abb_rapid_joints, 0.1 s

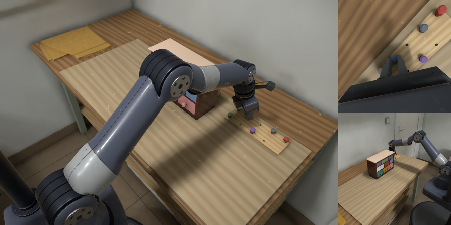R joints -8 59 50 -11 54 33, 731 62 41, 32 -11 -94, -34 -94 -1, 18. Torso joints 398. Base. Camera 116 -354 747, 37 59 -72, 85 -52 1
MoveAbsJ [-8.1,58.7,50.0,-11.0,53.8,33.0], vmax, fine, tool0;
g_MoveTo 17.6;
Set_torso [398.2];
Set_base [0.0,0.0,0.0];

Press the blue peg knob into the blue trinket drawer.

MoveAbsJ [-8.3,57.7,49.8,-11.4,55.1,32.8], vmax, fine, tool0;
g_MoveTo 0.2;
Set_base [0.0,-0.1,0.0];
